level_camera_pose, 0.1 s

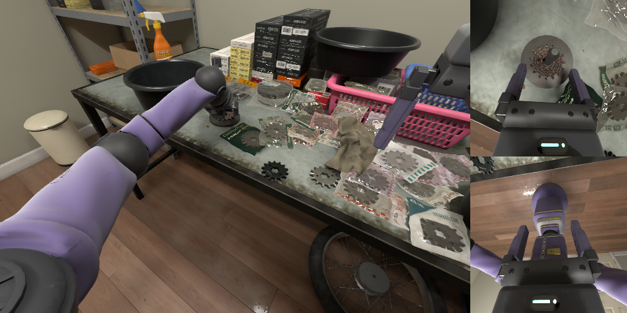R 184 116 134, 0 100 0, 83 0 -55, 68. L -36 288 511, 8 74 67, 99 0 -12, 68. Camera 329, 0 68 73, 100 0 0
R546529283500600500583500445068 L491572378508574567599500488068

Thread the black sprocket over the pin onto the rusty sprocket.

L492567369510574566599500485068
